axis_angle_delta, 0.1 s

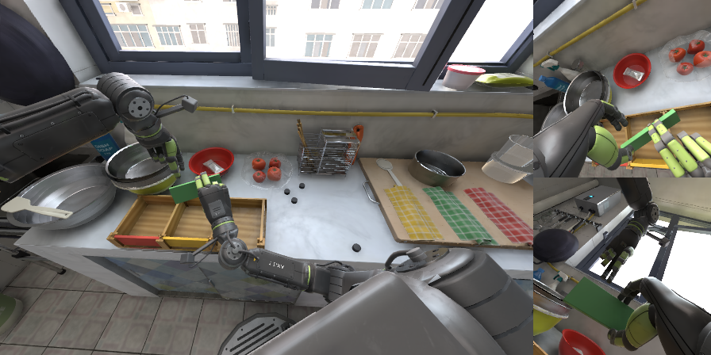R 509 -17 201, 94 0 -35, 35 0 94, 51, tips 15 13 124, 24 79 125, 7 79 125, -10 43 56, -22 41 51. L 540 38 269, -31 1 -95, -95 5 31, 34, tips 15 -22 124, 24 -71 125, 6 -71 125, -10 -40 66, -22 -39 60. Base. Head -25 45. Camera 97 -34 613, 64 -30 -71, -42 -91 0

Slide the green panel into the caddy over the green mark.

right position: 0.0 0.7 0.3; rotation: 0.15 -0.99 0.00 1.7; gripper: 3.6; thumb: 0.0 1.1 -0.1; index: 0.0 -0.5 -0.1; middle: 0.0 -0.5 -0.1; ring: 0.0 0.0 0.0; little: 0.0 0.0 0.0
left position: 0.0 0.0 0.0; gripper: 3.4; thumb: 0.0 0.1 0.0; index: 0.0 0.0 0.0; middle: 0.0 0.0 0.0; ring: 0.0 0.0 0.0; little: 0.0 0.0 -0.1
base: 0.0 0.0 0.0
